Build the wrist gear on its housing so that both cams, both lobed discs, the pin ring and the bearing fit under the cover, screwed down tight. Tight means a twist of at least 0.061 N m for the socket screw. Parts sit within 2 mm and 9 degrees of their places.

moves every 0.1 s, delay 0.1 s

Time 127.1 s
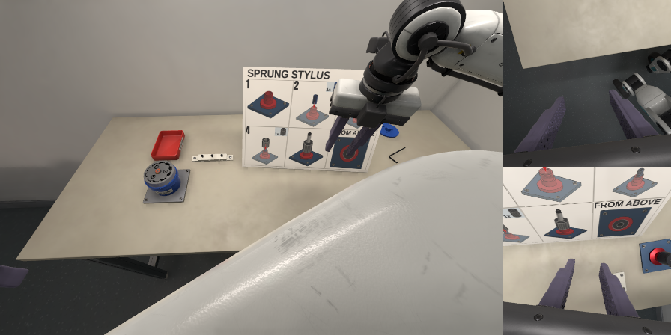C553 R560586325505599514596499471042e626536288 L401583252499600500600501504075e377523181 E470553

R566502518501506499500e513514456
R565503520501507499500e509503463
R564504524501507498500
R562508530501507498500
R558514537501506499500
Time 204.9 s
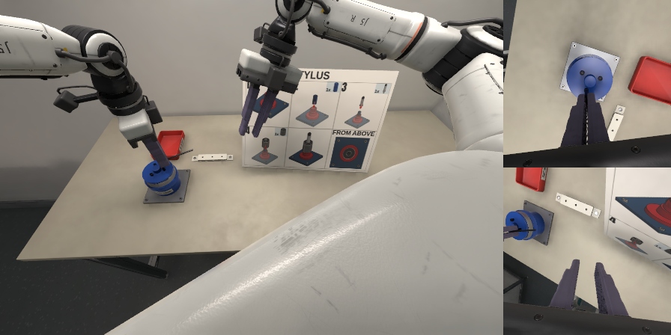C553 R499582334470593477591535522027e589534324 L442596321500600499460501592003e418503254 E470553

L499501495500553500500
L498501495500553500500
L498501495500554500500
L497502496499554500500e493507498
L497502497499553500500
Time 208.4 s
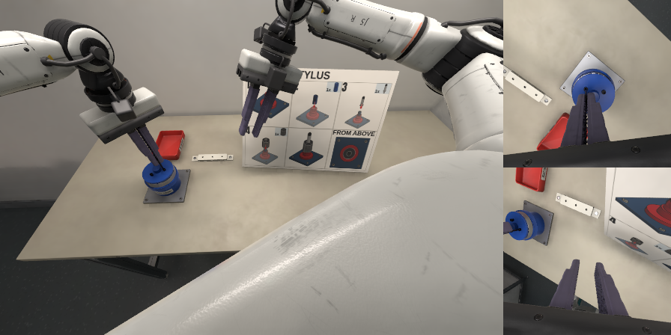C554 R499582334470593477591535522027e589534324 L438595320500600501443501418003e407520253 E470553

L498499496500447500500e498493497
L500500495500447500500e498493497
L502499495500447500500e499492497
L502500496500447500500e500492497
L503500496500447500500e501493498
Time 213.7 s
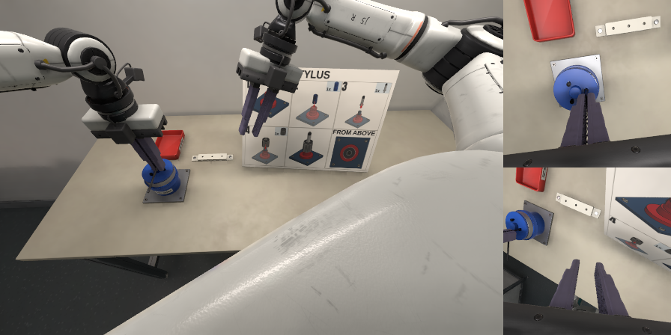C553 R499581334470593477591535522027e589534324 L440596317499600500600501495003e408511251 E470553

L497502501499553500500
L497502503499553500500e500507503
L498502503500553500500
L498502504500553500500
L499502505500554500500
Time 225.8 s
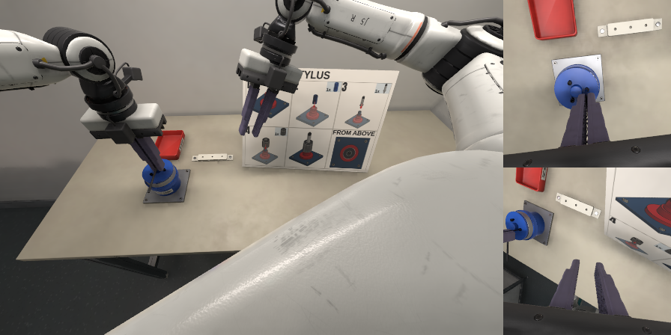C553 R499582334470593477591535522027e589534324 L441596317499600500600501508003e408511251 E470553

L499501501500505500500
L498501500500511500500
L498501500500516500500
L499501500500511500500
L499501500
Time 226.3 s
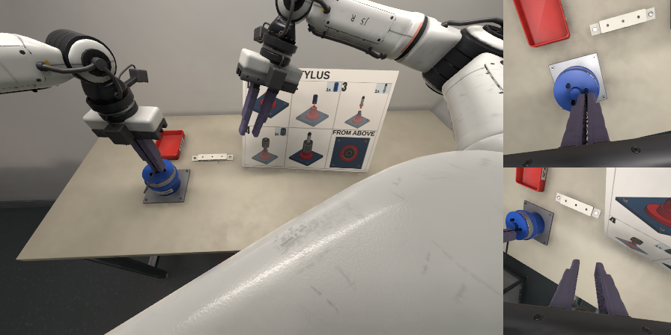C553 R499582334470593477591535522027e589534324 L440597317499600500600501494003e408512251 E470553

hold
hold
L499501500500511500507
L498500500500522500500
L497500501500525500500
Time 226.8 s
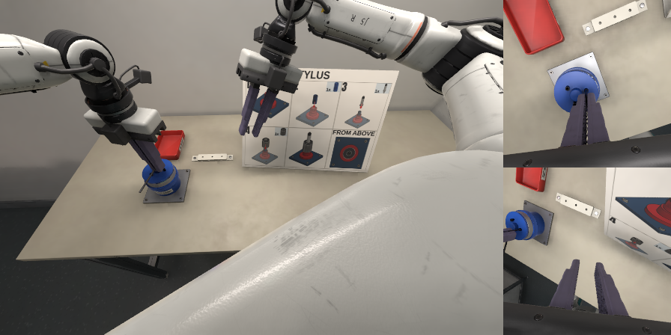C553 R499582334470593477591535522027e589534324 L440597317499600500597501477003e407513251 E470553

L498500501500523500500
L498500501500514500500
L499500501500505500500
hold
hold
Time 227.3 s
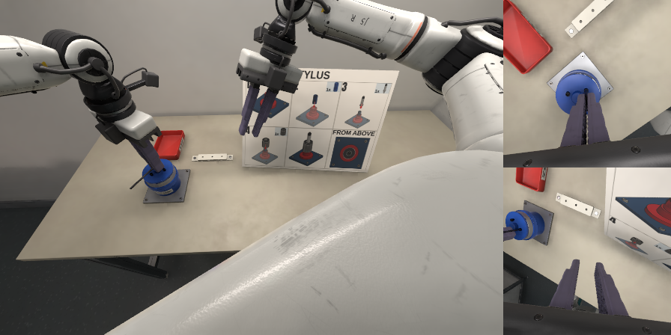C553 R499582334470593477591535522027e589534324 L439597317500600501588501452004e406514251 E470553

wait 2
L499500501500511501500
L498500502500522501500
L498500502500525500500
L499500502500524500500
L499500502500515500500
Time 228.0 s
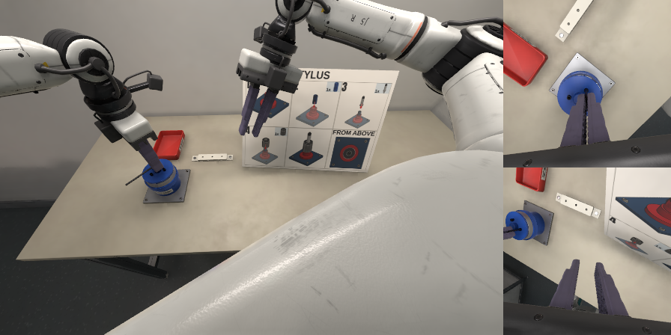C553 R499582334470593477591535522027e589534324 L439597317499600501573501432004e406516251 E470553

hold
hold
L500500502500512500500
L499500502500522500500
L499500503500526500507
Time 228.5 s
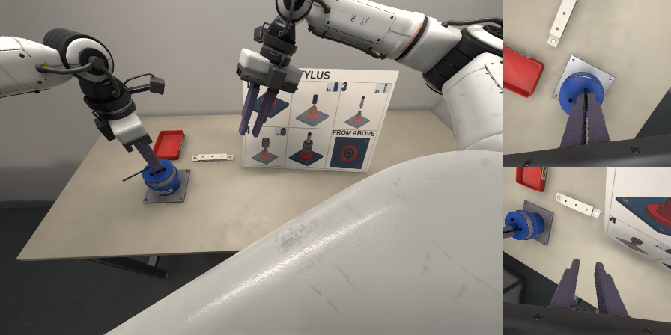C553 R499582334470593477591535522027e589534324 L438597317499600501562501421004e406517252 E470553

L499500503500524499500e501501501
L499500503500515499507
L499500502500506500500
L499500502501502500507
hold
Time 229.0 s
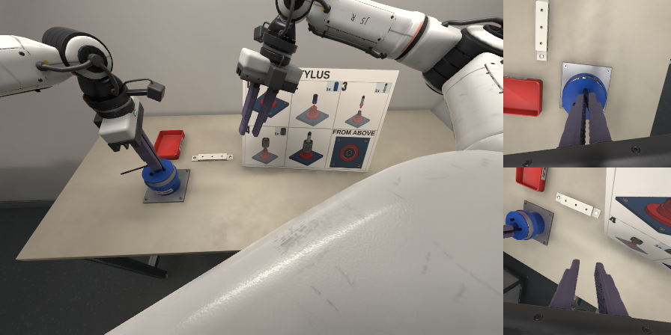C553 R499581334470593477591535522027e589534324 L438596318500600500530500405006e406517252 E470553

hold
hold
L500499501500484501490
L501497499500470501500
L501490498500473500500
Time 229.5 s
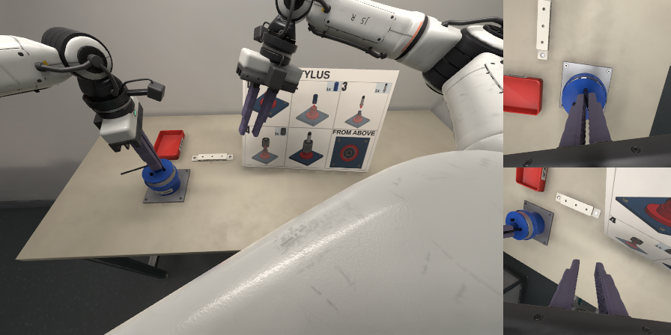C553 R499581334470593477591535522027e589534324 L438596318500600501539501408005e406517252 E470553

L499483498500479500500
L499487496500469500500
L498496495500454500500
L498501494500447500500
L498501494500445500500e500487495
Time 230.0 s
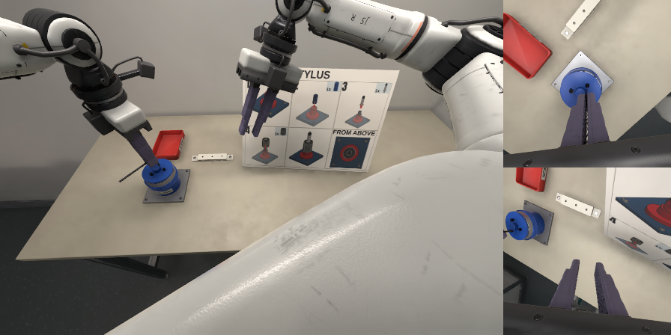C553 R499581334470593477591535522027e589534324 L438591316499600500586501449003e406512250 E470553

L498499495500444500500
L498499496500443500500
L498500497500443500500
L497500498500444500500
L498500500500444500500e508489500
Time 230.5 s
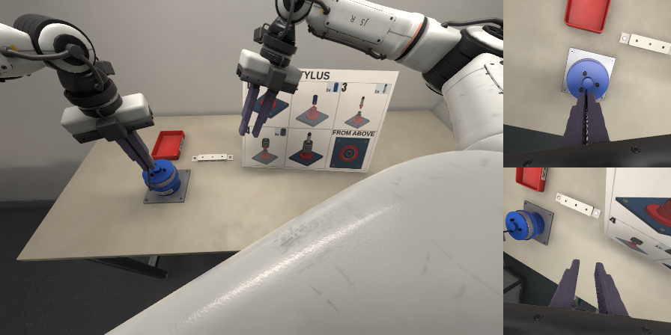C553 R499582334470593477591535522027e589534324 L437592314499600500586501551003e406506248 E470553

L499501501500445500500e510488501
L499502503500450500500
L500504503500458500500
L500504502500471500500
L500502501500484500500
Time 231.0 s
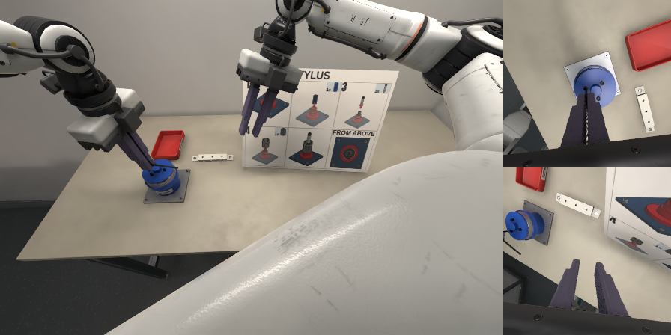C553 R499582334470593477591535522027e589534324 L436593315500600499507501600003e410501248 E470553

L500500500
L500500500500499500500
hold
hold
L500502500
L500503500
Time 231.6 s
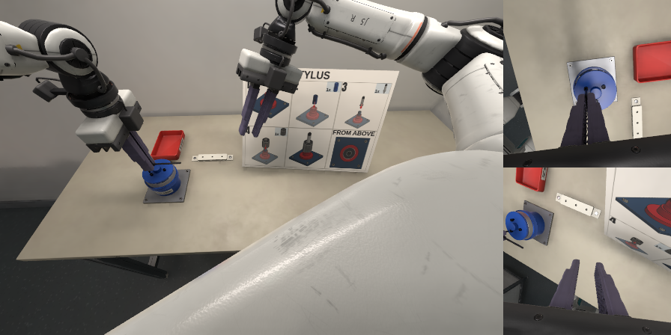C553 R499582334470593477591535522027e589534324 L436593315500600499493501600003e411501248 E470553

L500504500
L500504500
L500503501
hold
L499501500
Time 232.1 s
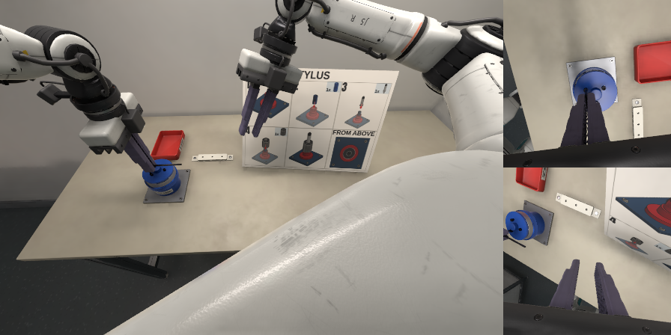C553 R499582334470593477591535522027e589534324 L436595316500600499493501600003e411502249 E470553

hold
L499502499
L500502498
L501502498
L502502499
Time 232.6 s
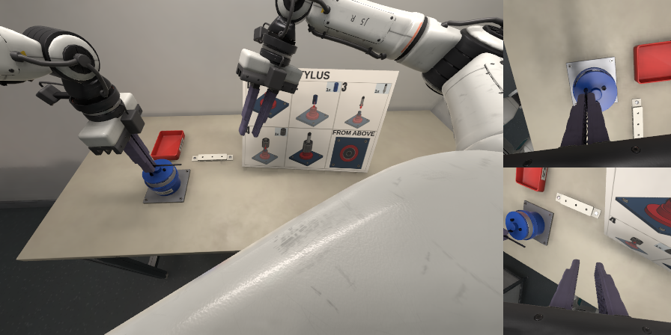C553 R499582334470593477591535522027e589534324 L436595315500600500493500600003e411502249 E470553

L502502500499501500500
L501502501499502500500
L500500502500503500500
L499500501501507500500
L499501498501526499500
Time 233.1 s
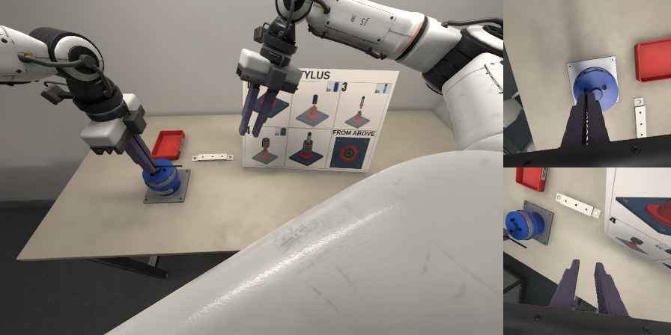C553 R499582334470593477591535522027e589534324 L436596315500600498497502600003e412502250 E470553

L498502496500546499500
L497502495500555500500
L497502495500557500500
L497501497500557500500
L496501498500556500500e492508497
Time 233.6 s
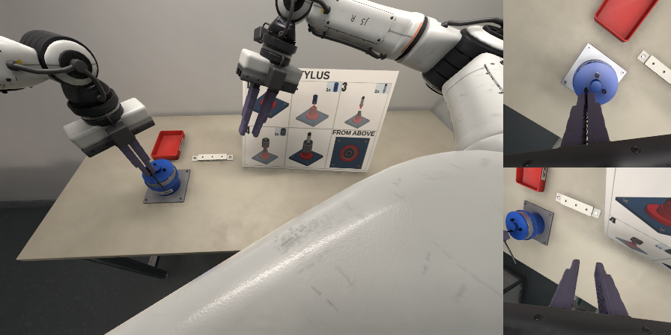C553 R499582334470593477591535522027e589534324 L435596313499600499576501565003e406506247 E470553

L496501499500556500500e493508498
L495501500500557500500e493510498
L494501502500557499500e493511499
L494501503500557499500e494511499
L494502503500557500500e495510500
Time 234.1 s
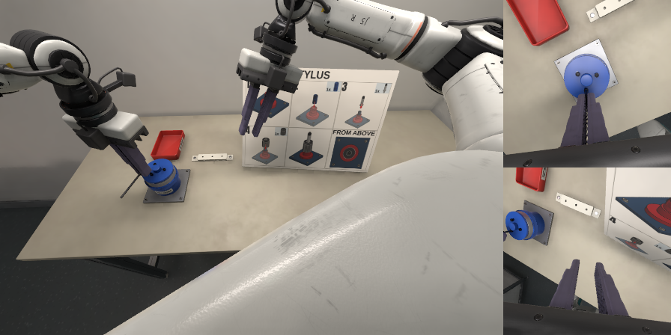C553 R499581334470593477591535522027e589534324 L433596312499600500593500464003e402511246 E470553

L495502504501556500500e496509500
L497502505501556500500
L499502505500556500500
L500502506500557501500
L501502506501557500500
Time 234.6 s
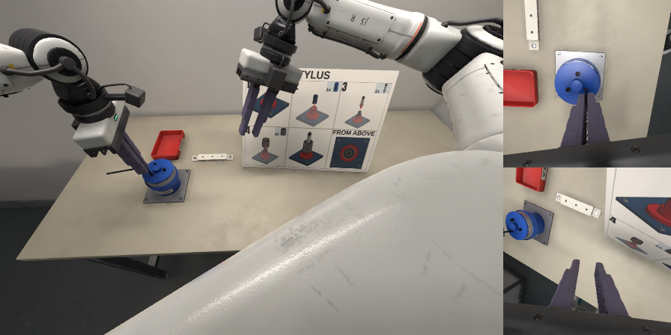C553 R499581334470593477591535522027e589534324 L431596314500600500514500401003e401517247 E470553

L502502506501557500500
L502502506500556499500e502505504
L503502505500556500500
L504502504501557500500
L504502503501557500500
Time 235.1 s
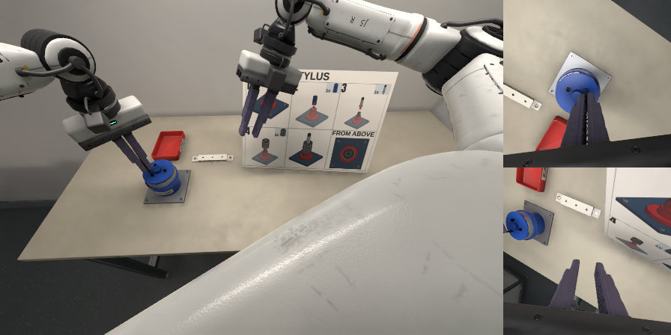C553 R499582334470593477591535522027e589534324 L431597317500600500420500441003e401521249 E470553

L504502502500552500500
L502502501500532500500
L500502501500512500500
hold
hold
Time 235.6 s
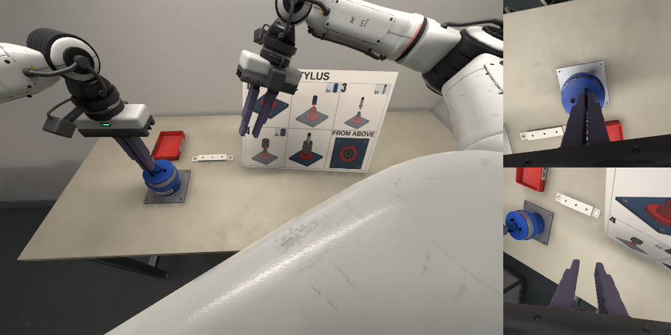C553 R499582334470593477591535522027e589534324 L433597318501600499400501498003e402523250 E470553

L499498500501497500500
L498495500501491500500
L497494500500474501500
L496495499500456501500e501491498
L496498497500448500500e499491496
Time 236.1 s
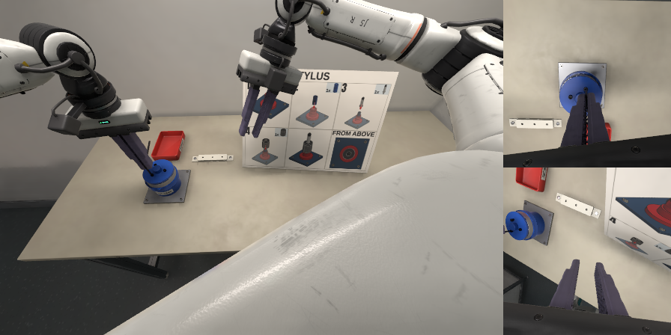C553 R499582334470593477591535522027e589534324 L432595317501600500405501470003e401522249 E470553

L496499496500447500500e498493496
L497500496500447500500e498494497
L498501496500447500500e498494497
L499500496500447500500e499494496
L500500496500447500500e500493497
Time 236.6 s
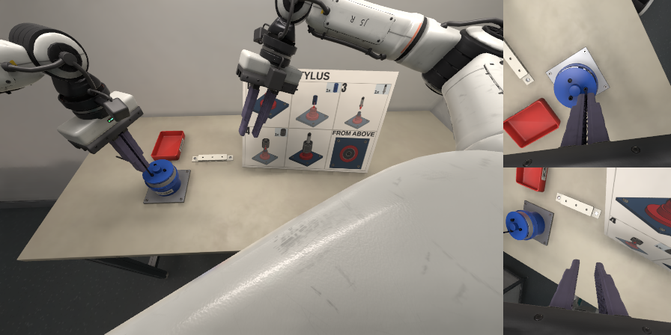C553 R499582334470593477591535522027e589534324 L430595315500600501475500403003e401518247 E470553

L501500496500447500500
L502498496501446500500
L502500495501446500500
L502500496500447500500
L503501497500447500500e504490499
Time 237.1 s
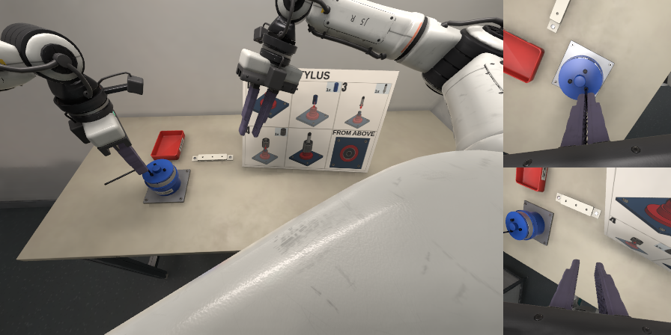C553 R499582334470593477591535522027e589534324 L431594313499600501570501428003e401514246 E470553

L505500498500447500500e505489500
L505499499500447500500e505490501
L505500500500447500500e506490501
L505500501500447500500e508491502
L505500503500447500500e509491503
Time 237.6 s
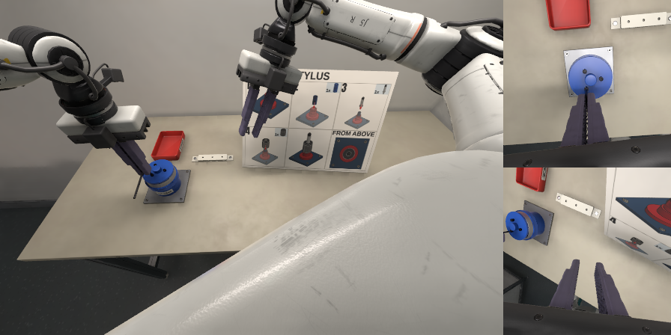C553 R499582334470593477591535522027e589534324 L434595312499600500598501521003e403509246 E470553

L504500503500446500500e510491503
L503500503500446500500
L502500503500447500500
L502500504500447500500
L501500505500447500500
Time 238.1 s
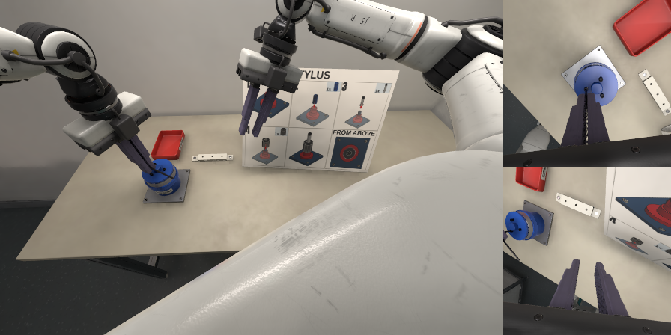C553 R499581334470593477591535522027e589534324 L436594314500600499533501594003e408503248 E470553

L500500505500447500500
L499500504500447500500e506497503
L498500504500451501500e505498503
L499501502500469500500
L500500501
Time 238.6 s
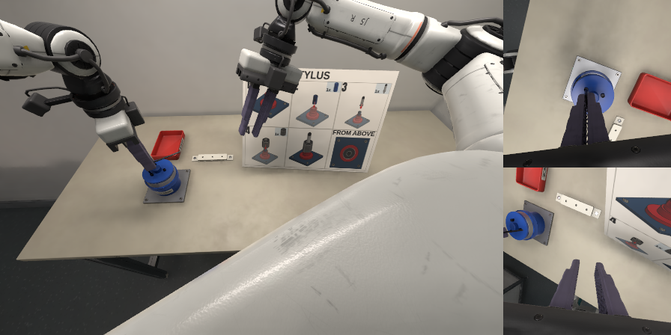C553 R499582334470593477591535522027e589534324 L435595317500600499443501582003e413501249 E470553

hold
hold
L500502500
L500504500
L499504499
L499501498
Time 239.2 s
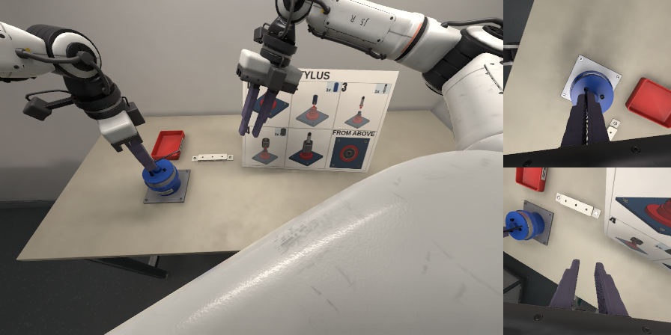C553 R499582334470593477591535522027e589534324 L435595317501600499440501580003e413501250 E470553

L500500498
L501500499
L502500500
hold
L501500501
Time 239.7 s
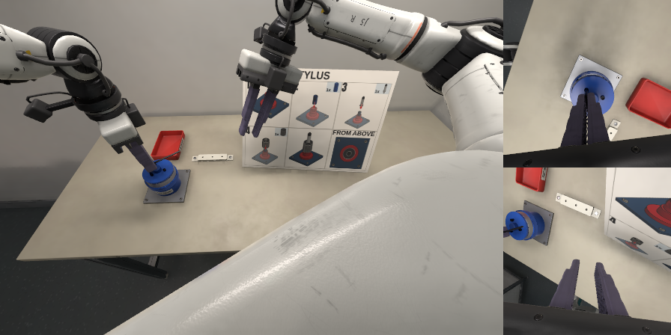C554 R499582334470593477591535522027e589534324 L435596316501600500440500580003e413501250 E470553

L500500501
L499500500500501500500
L499500499500502500500
L499501499500503500500
L500501499500507500500
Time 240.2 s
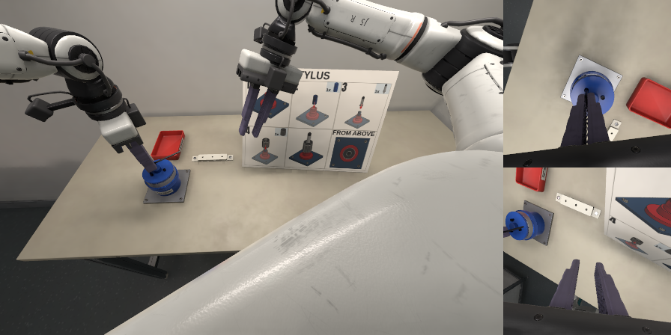C553 R499582334470593477591535522027e589534324 L435596317500600499441501580003e413501250 E470553

L501502497500525500500
L502502496500544500500
L501502496499552500500
L500501496499553500500
L499501496500553500500
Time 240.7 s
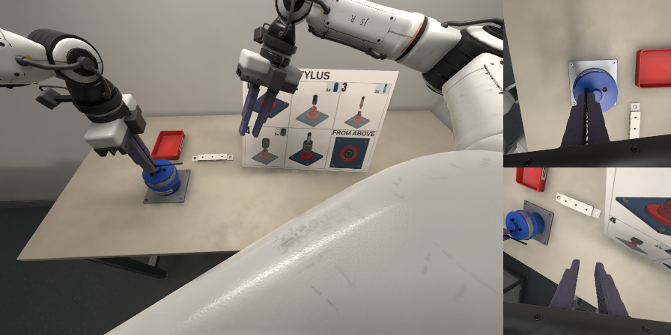C553 R499582334470593477591535522027e589534324 L436596315500600499495501600003e410504249 E470553

L498502496500553499500
L497502496500553499500
L496502496500553500500
L496502497500553500500e494507497
L496502498499553500500e495507498
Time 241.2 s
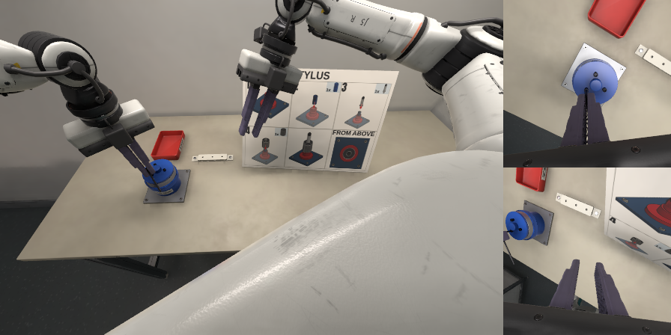C553 R499582334470593477591535522027e589534324 L435596313499600500582501557003e404509247 E470553

L496501499499553500500e495508500
L497501500499553500500
L497501501500553500500
L497501502500554500500
L497501503500554499500
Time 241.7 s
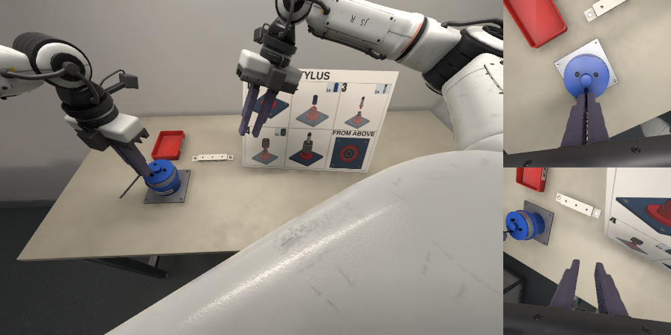C553 R499582334470593477591535522027e589534324 L433596312498600500596502470003e401514246 E470553

L497501503499553499500
L498501504500553500500
L499500504500553500500e501505502
L500500504500553500500e502504503
L500501504500554500500e502505504
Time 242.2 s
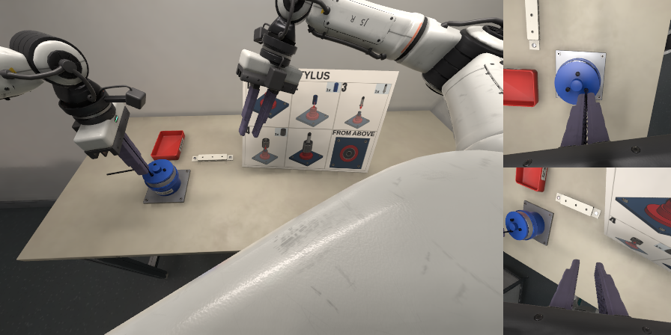C553 R499582334470593477591535522027e589534324 L431596314499600501525501403003e400518247 E470553

L502501504500554500500
L503501504500553500500
L503501503499553500500
L504501503499553500500
L504501502500553500500
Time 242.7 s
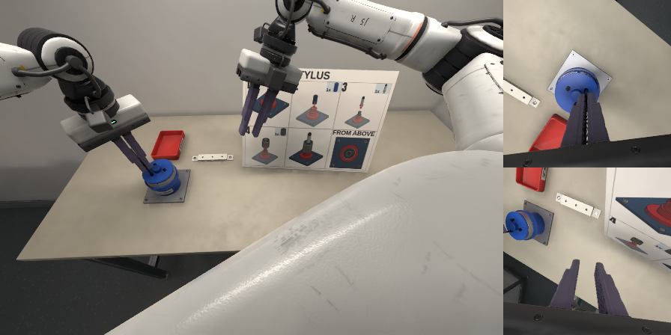C553 R499582334470593477591535522027e589534324 L431596317501600500424501435003e401522249 E470553

L504501501500550500500
L503501500500531500500
hold
hold
L500501500500500499500
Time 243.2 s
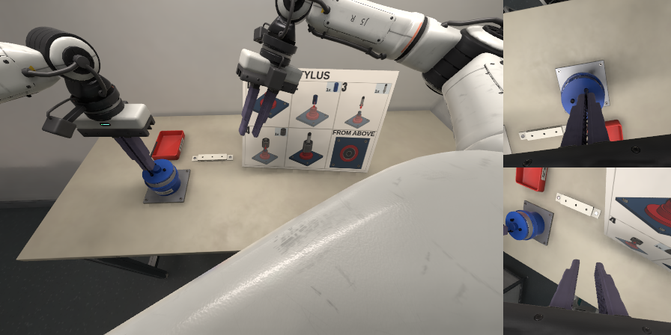C553 R499582334470593477591535522027e589534324 L433596317500600500400500498003e401524250 E470553

hold
L500501500500500500500
hold
L499498500500497500500
L499495500500491500500
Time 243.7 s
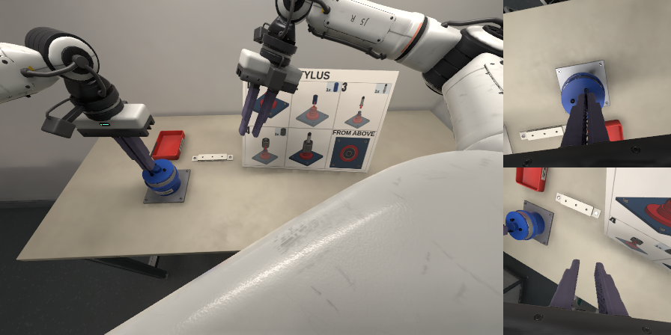C553 R499582334470593477591535522027e589534324 L433596317501600500400501498003e401524250 E470553

L497494500500474500500e501491499
L496495499500456500500
L496497498500448500500
L496499497500447500500
L497500497500447500500
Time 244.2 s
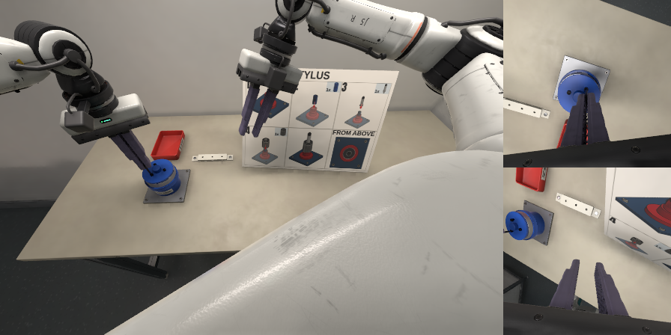C553 R499582334470593477591535522027e589534324 L431594317501600500418501443003e401521249 E470553

L498500496500447500500
L499500496500447500500e499492496
L500501496500447500500e499491496
L500500495500447500500e499492497
L501500495500447500500
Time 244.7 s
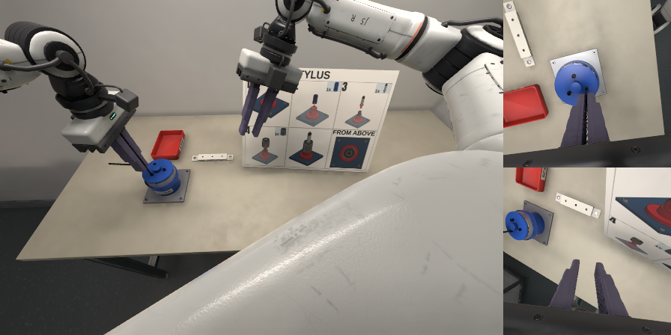C554 R499582334470593477591535522027e589534324 L431594314500600501505501400003e400517247 E470553

L502500496500446500500
L503500497500446500500
L504500497500447500500
L505500498500447500500e505489500
L505500499500447500500
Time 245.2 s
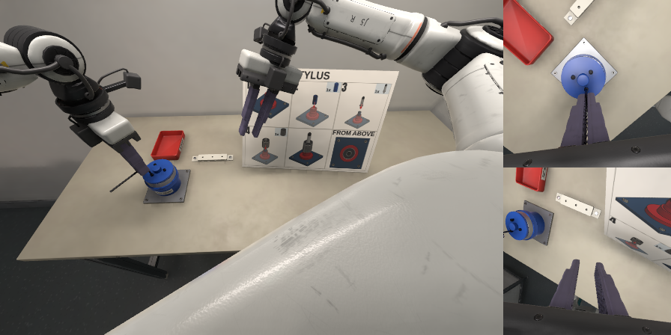C553 R499582334470593477591535522027e589534324 L432595312499600500588501452003e401514246 E470553

L504499500500447501500
L504500500500447501500
L504500501500447500500
L503500502500447500500
L503500504500446500500e510490503
